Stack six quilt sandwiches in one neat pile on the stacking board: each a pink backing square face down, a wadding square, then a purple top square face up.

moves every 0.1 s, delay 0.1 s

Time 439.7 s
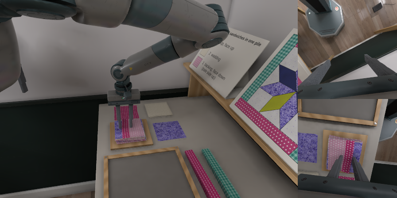C531 R476640424499600501401499485036e542527395 L350605442500600499401501516128e282568401

hold
R500500499
R500502499
R500503499500500500503
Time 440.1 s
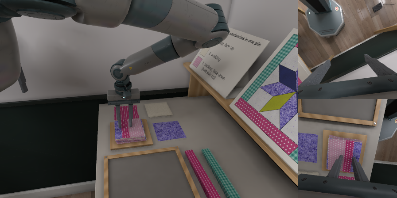C531 R476640424499600501401499486036e542527395 L350605442500600499401501516128e282568401

R500503499
R500503499500500500495
hold
R500502499
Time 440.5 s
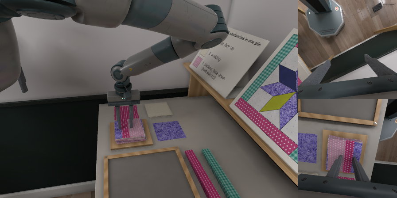C531 R476642424499600500401499486034e541528395 L350605442500600499401501516128e282568401

hold
hold
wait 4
R500500499500500501500
hold
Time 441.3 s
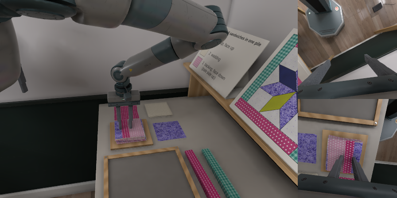C531 R476642424499600500401499486034e541528395 L350605442500600499401501516128e282568401

hold
hold
hold
hold
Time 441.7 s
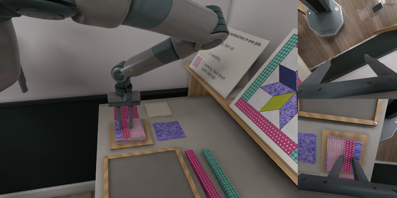C531 R476642424498600500401498486034e542528394 L349605442500600499401501516128e282568401

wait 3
R499499499500500500494
R498499499
R497499499500500500495
R497499499
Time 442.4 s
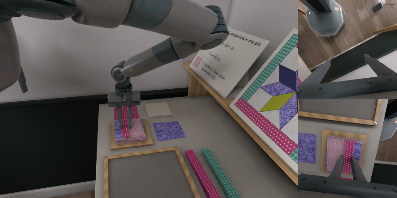C531 R475642424498600500401498486024e541528395 L350605442500600499401501516128e282568401

R497499499
R497498499
R496496498
R495494498
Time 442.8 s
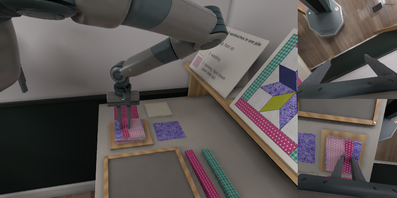C531 R474642423498600500401498486024e541528395 L350605442500600499401501516128e282568401

R494492498500500500505
R493491499
R491490498500500500497
R488491498
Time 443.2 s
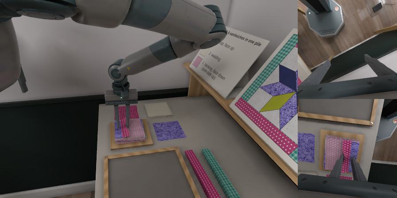C531 R472639423498600500401498486027e540528396 L350605442500600499401501516128e282568401

R486492497
R483494497
R481496496
R480500496
